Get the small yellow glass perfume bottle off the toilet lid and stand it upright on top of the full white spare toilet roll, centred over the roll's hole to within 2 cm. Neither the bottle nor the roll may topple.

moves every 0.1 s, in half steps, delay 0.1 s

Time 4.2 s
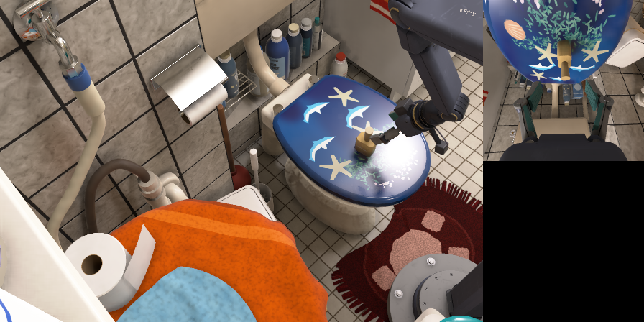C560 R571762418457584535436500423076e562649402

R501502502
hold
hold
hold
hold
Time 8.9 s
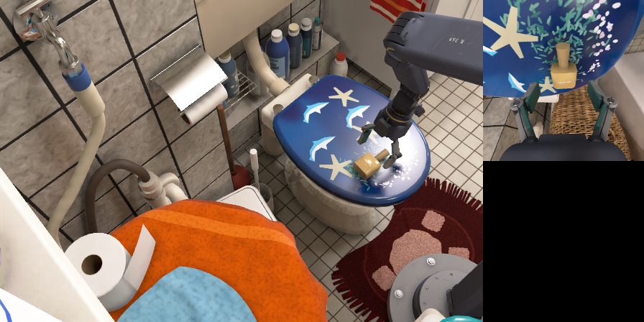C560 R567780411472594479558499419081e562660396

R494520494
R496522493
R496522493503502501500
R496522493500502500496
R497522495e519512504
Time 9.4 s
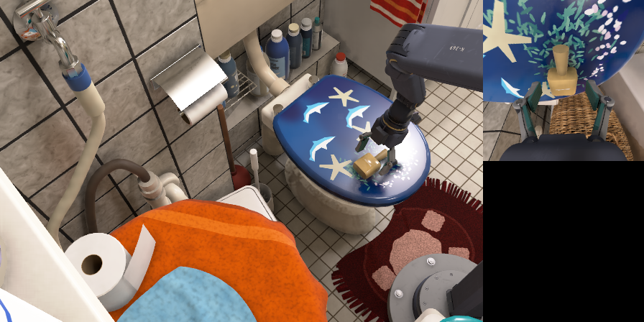C560 R565786409472594480558499418074e564665394

R497520495e530504517
R496514498e527500516
R497508499e517498513
hold
hold
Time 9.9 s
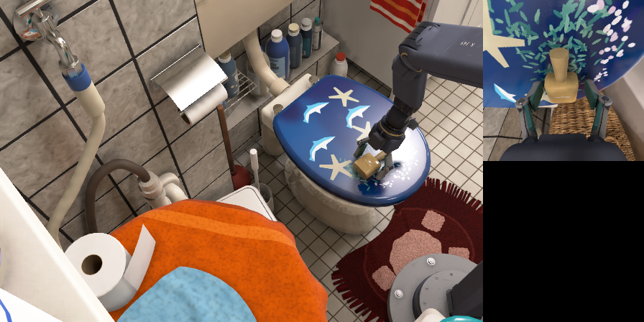C560 R564790408472594480557499418073e570666397

R500500500502500499460
R500500500502500499460
R500500500500500500460
hold
hold
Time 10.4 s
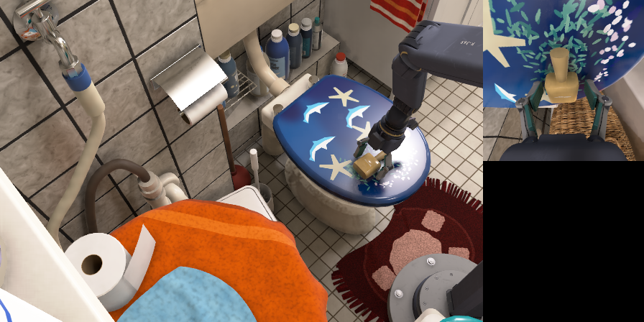C560 R564790409473594480557500418068e570666397

R502500499500500500460
R502500499500500500460
R500500500500500500460
R500500500500500500490
R500500500500500500490
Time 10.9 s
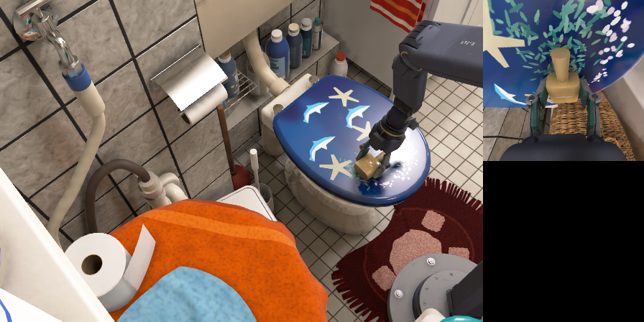C560 R565790408473594480558500418051e570666397

R500500500500500500490
hold
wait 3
R498490501
R498478501
R498468501
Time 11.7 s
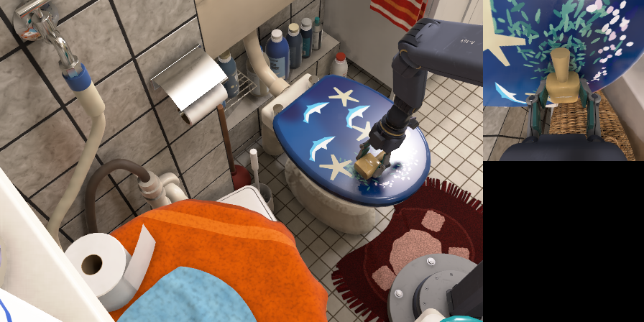C560 R564787409473594481557500418051e569663398

R500460500
R498454501
R496454500
R496456500498500501500
R496458498
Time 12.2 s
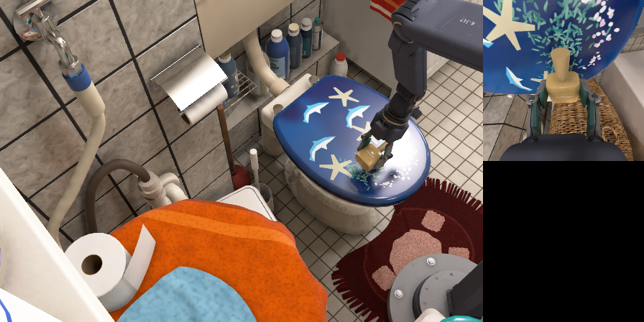C560 R564776409472594481557500418051e564651403

R496466498
R499476498
R500488500
hold
hold
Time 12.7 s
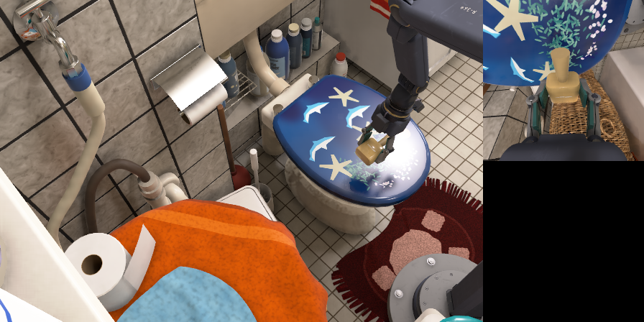C560 R563770408472594480557500418051e563646404

hold
R497492499503498501500
R496482500504496502500
R493466500508490505500
R487452499512486507500
R481440496515482509500
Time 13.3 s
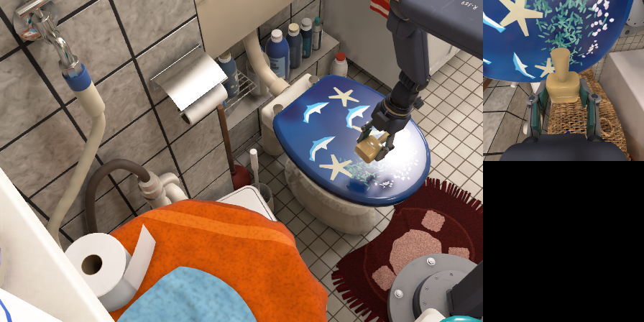C560 R562764408471594483562505421051e561638405

R477432493518480510500
R473428491519476511500
R469426489520474513500
R463424486522474512500
R458422482522474512500
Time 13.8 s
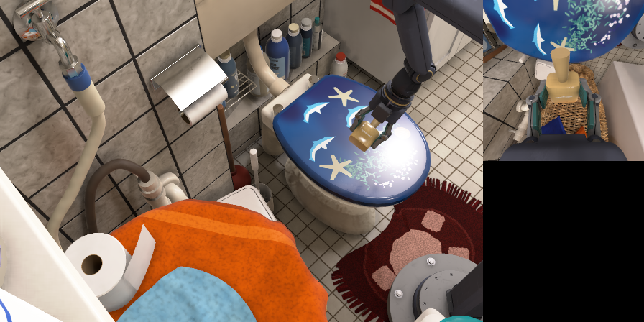C560 R555745406464593494575526439051e552619401

R457424477522474512500
R458426475521474515500
R454428472521474515500
R449432468522474512500
R445436466522474512500
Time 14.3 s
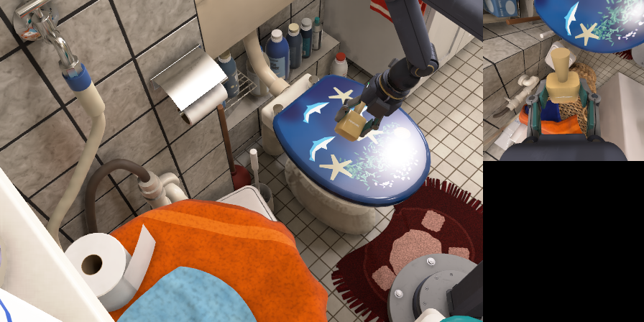C560 R543724399453588504583545466051e542603388

R444438464523474514500
R443440463523474514500
R442442461521474515500
R441444459521472515500
R440446458522474512500
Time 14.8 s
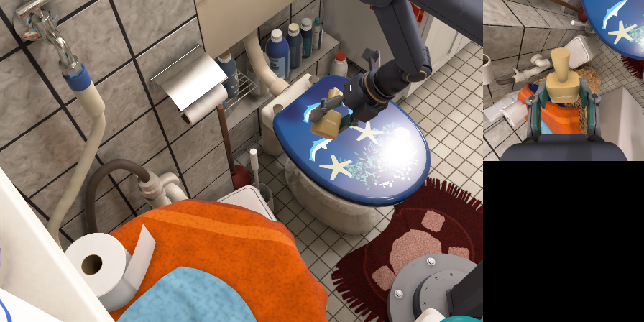C560 R527707389441580509581559498051e536591370

R439448456522474512500
R439452456523474514500
R436456455523474514500
R435458454520474513500
R435458454520474513500
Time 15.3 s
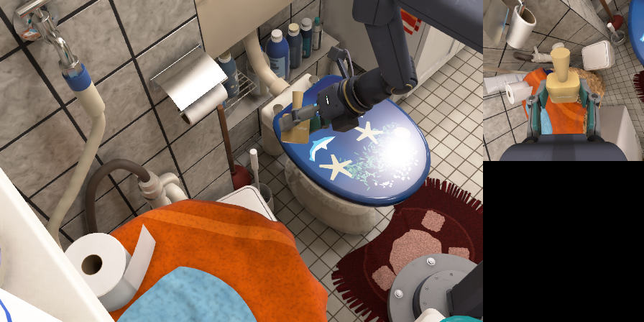C560 R510694377430571510570564531051e534582352

R433460455523474514500
R432462453523474514500
R430464450523474514500
R428470451522476512500
R428476451522476512500
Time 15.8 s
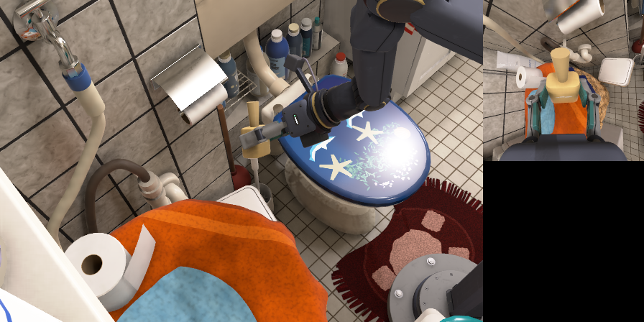C560 R491683363420560505551562560051e535578336

R430476450523474514500
R430476450523474514500
R430478450522474512500
R429480448522474512500
R429484448523474514500
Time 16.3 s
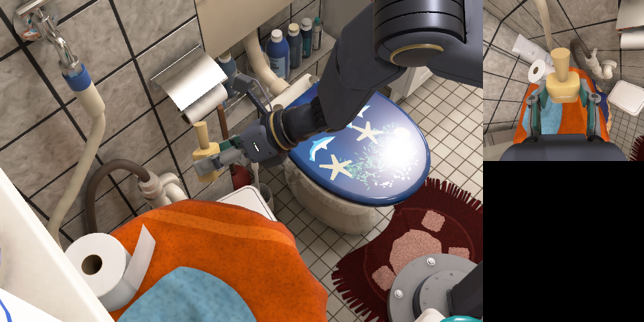C560 R471677349414550497526550582051e535581325

R430488450523474514500
R430494450522476512500
R430496450522476512500
R427498449522474512500
R427502452522474512500e483542492
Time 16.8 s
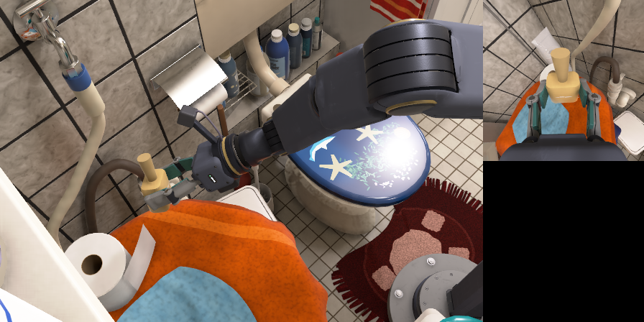C560 R451675335410542485499533595051e532589318

R428506454523474514500e482548495
R430510457522476512500
R433514458519476511500
R438516462519478511500
R447516470518482510500
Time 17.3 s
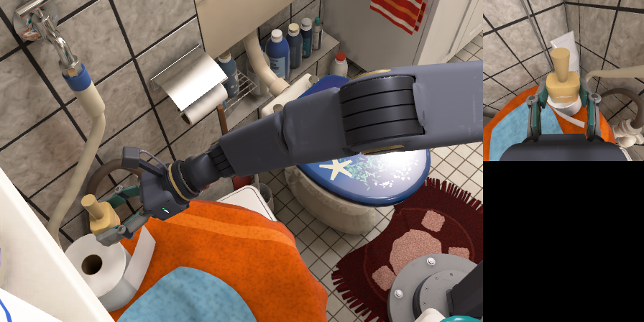C560 R431678322411536471473511596051e527604317

R456514476514486508500
R470510486509490506500
R484506494505494504500
R492504498
hold
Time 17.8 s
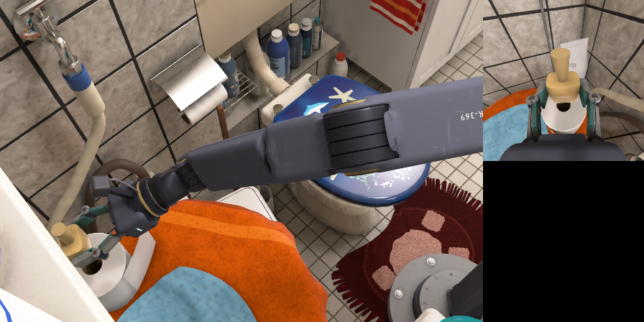C560 R422680317413534465463500593051e525612318

R501500502
hold
R500500500
R500504500
R498508501
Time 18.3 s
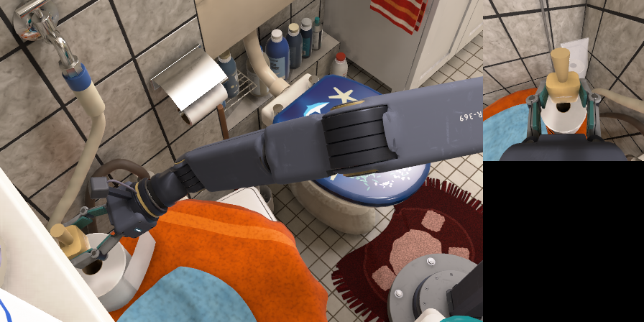C560 R422681317413534465463500593051e525612318

R498512501
R499516498
R499518498
R500518500
R500518500
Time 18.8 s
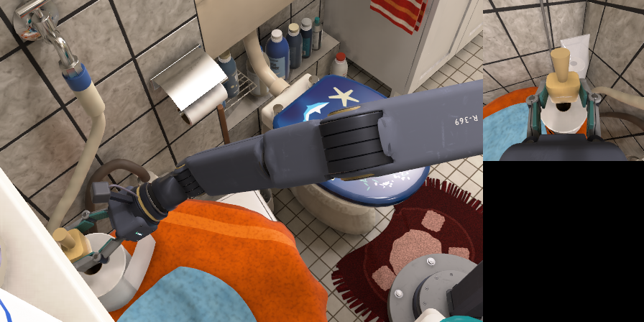C560 R422685317413534465463500593051e525616319

R501520497
R501520497
R499518498
R499520498
R501518497
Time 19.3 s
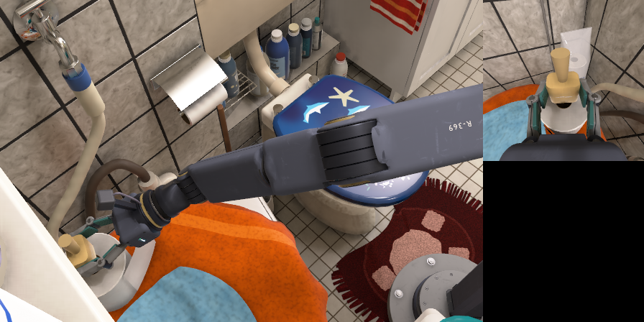C560 R422690316413534465463500593051e524621319

R502514499
R500508500
R500504500
hold
hold
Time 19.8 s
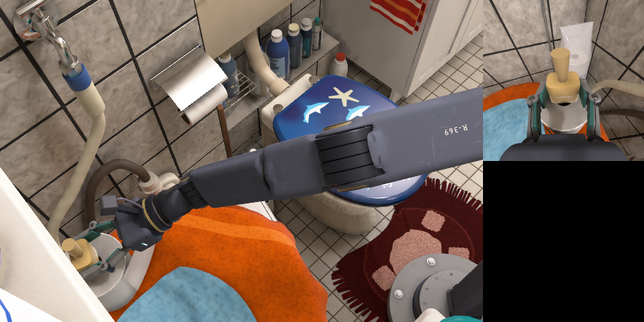C560 R422693316413534465463500593051e524623319

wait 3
R500500500
R500502500
R500504500
hold
R500502500
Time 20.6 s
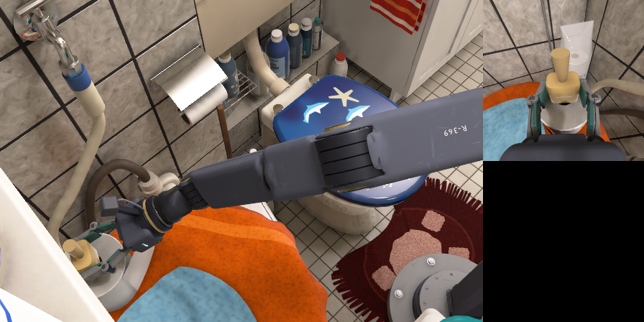C560 R422694316413534465463500593051e524624319

R500502500
hold
R500502500
R500504500
hold
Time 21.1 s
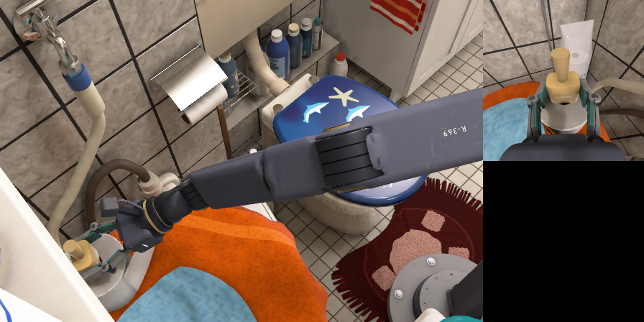C560 R422694316413534465463500593051e524625320

hold
R500500500
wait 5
R500500500500500500532
hold
hold
hold
hold
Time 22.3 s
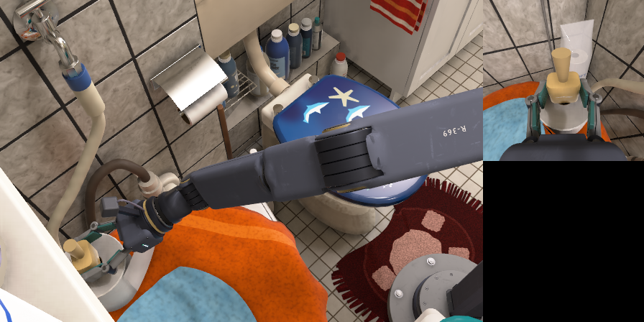C560 R422694316413534465463500593060e524624320

hold
hold
hold
hold
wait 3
R505498504
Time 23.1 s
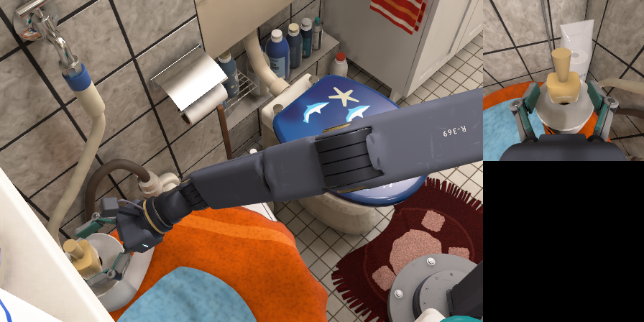C560 R422694316413534465463500593083e524625319

R512496507
R520492509
R528486511
R535482513
R539480516
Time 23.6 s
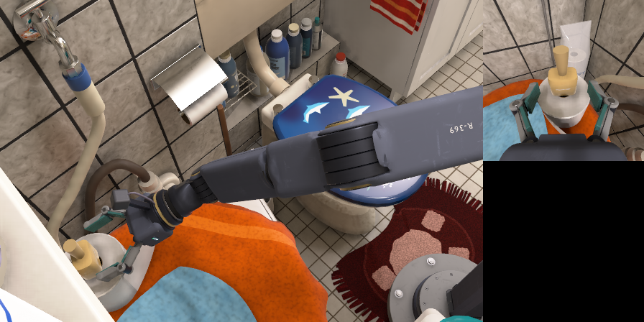C560 R428691319413534465463500593083e525618317

R540480515
R539480516
R539480516
R537480514
R536478515
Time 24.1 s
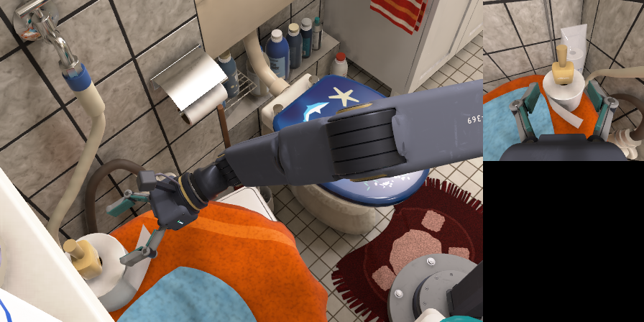C560 R439686323413534465463500593083e527608315

R536476515
R536476515
R535476513
R532478513
R525482510
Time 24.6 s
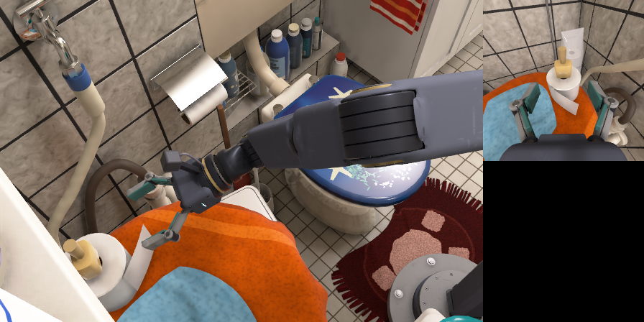C560 R449679327413534465463500593083e529600314

R519484507
R512490504
hold
R501500502
R501500502
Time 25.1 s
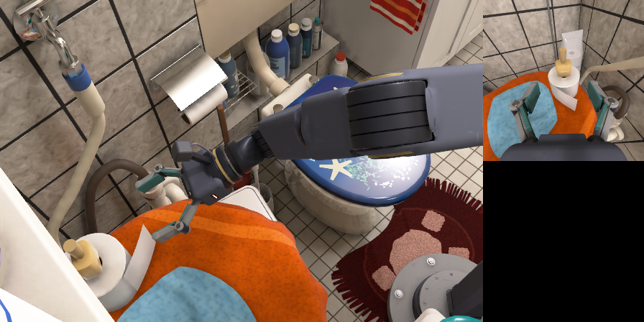C560 R452677328413534465463500593083e530597314

hold
hold
hold
hold
hold
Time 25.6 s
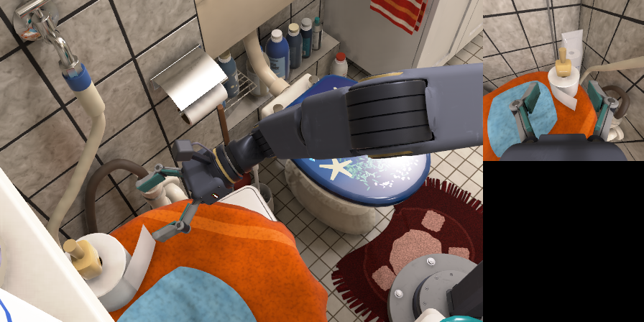C560 R452677328413534465463500593083e530597314

hold
hold
hold
hold
hold
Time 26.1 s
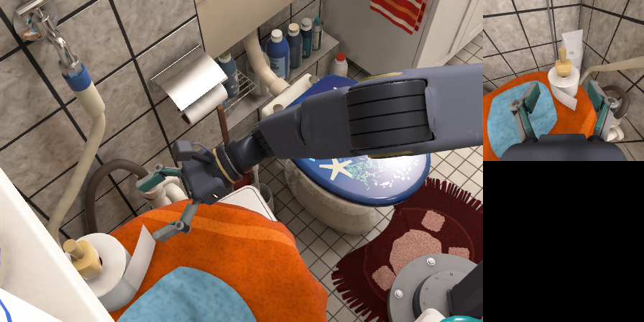C560 R452677328413534465463500593083e530597314

done
